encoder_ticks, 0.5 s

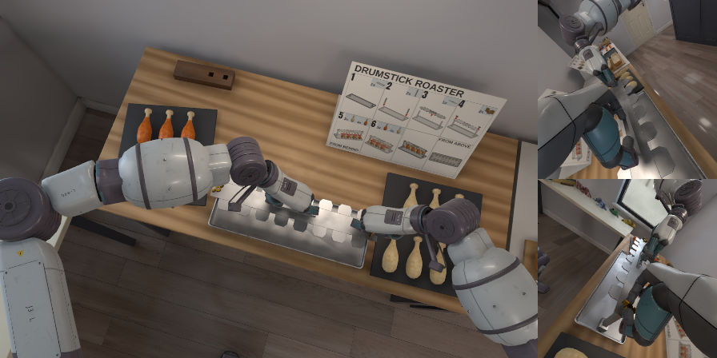R joints 90 57 -74 101 108 -67 -52, 654 -205 162, 0 0 -100, 2 100 0, 2, tips 25 41 133, 27 71 135, 9 56 79. L joints 113 41 -103 102 114 -48 -39, 651 18 177, 0 -2 -100, -1 100 -2, 23, tips 24 -28 133, 25 -88 135, 9 -54 93. Torso joints 507. Base. Camera 418 12 1216, 27 8 -96, 28 -96 0
3077,2697,1206,3199,3281,1284,1461,2,25,41,133,27,71,135,9,56,79,3335,2515,880,3213,3347,1507,1599,23,24,-28,133,25,-88,135,9,-54,93,507,0,0,2048

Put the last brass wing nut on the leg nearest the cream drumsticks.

3086,2739,1178,3271,3149,1402,1746,0,25,46,131,28,66,132,9,56,79,3329,2509,870,3207,3336,1512,1600,34,24,-24,135,22,-103,141,9,-54,93,507,0,0,2048
